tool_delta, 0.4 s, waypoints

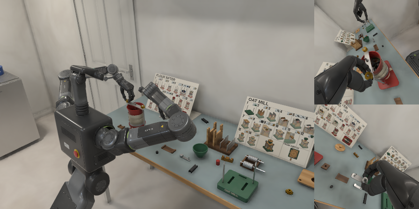R 7 709 1233, 0 100 0, 73 0 69, 15, tips 15 32 124, 24 62 125, 5 61 125, -10 43 56, -22 42 51. L -241 745 1548, 2 100 -2, -86 2 52, 19, tips 15 -30 124, 24 -64 126, 6 -63 125, -10 -43 56, -22 -42 51. Base. Camera 991, -3 46 89, 100 6 0

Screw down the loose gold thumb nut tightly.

R500500500500500500486t501511497i499494499m500494498r500500500l500500500 L501500500500502531485t499490497i498509497m500505498r500500500l501501500 B500500500
